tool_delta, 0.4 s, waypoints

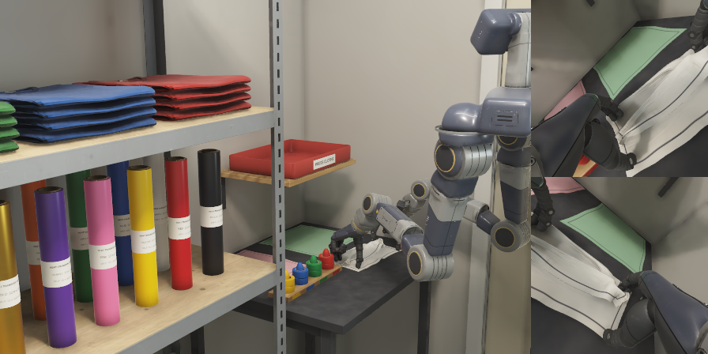R 391 714 2091, -3 100 2, -77 -4 64, 68, tips 15 6 124, 23 89 125, 6 89 125, -10 40 66, -22 40 59. L 241 714 1941, -3 100 3, 68 4 -73, 64, tips 15 -5 124, 23 -84 126, 6 -84 125, -10 -40 65, -21 -39 58. Base. Camera 1490, 0 22 97, 100 2 0

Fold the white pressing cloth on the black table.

R501503487500500500502t500497500i500499501m500499500r500501499l501500499 L502499485499500495500t500499501i500495500m500496501r500500500l500500501 B500500500
